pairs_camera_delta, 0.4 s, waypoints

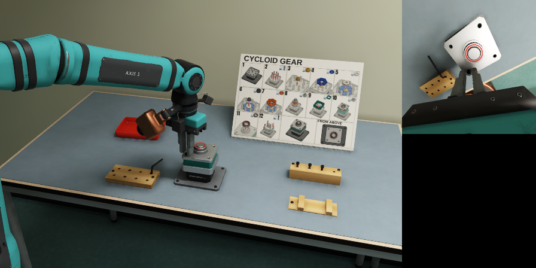R -42 45 1208, 1 87 49, 82 27 -50, 15. Camera 749, -1 -87 -49

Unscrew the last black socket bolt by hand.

position x=-1 y=+5 z=+3 grip=-1
